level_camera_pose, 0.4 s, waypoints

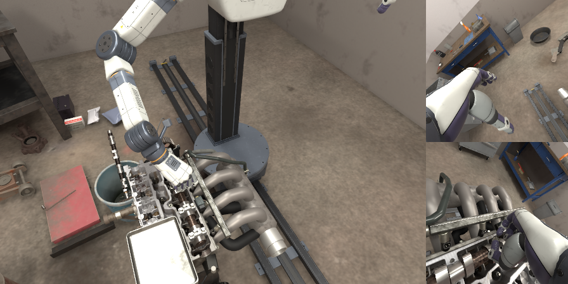R -104 738 491, -1 100 0, 91 1 -42, 4, tips 20 33 106, 18 61 108, 7 44 70, -10 40 61, -21 40 56. L 364 215 508, 0 100 0, -44 0 90, 96, tips 15 12 123, 21 -106 124, 4 -106 125, -13 -107 122, -28 -104 102. Base. Camera 1474, -1 74 68, 100 1 0
R474684373499600500591501458004t500500500i500500500m500500500r500500500l500500500 L591554377500600500456500590096t500500500i500500500m500500500r500500500l500500500 B500500500

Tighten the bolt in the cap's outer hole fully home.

R474684372500600500593500463000t497504501i500495500m499500504r500500505l500499503
